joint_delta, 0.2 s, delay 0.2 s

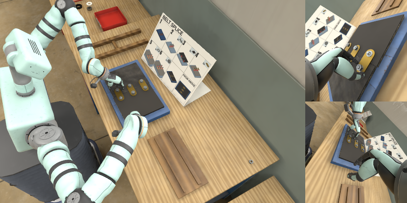R joints 97 106 -72 122 146 -67 -14, 432 -265 998, 0 0 -100, 41 91 0, 17, tips 13 19 105, 13 60 105, 5 36 62. L joints 134 47 -112 128 77 -62 121, 449 16 908, -1 -1 -100, -94 33 0, 19, tips 13 -17 104, 13 -61 105, 5 -36 62. Torso joints 158. Base. Camera 290 -717 1887, 25 50 -83, 90 -44 0

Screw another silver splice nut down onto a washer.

R498498498500498502500501t500500500i500500500m500500500 L613303441382847321916501t500500500i500499500m500500499 T502
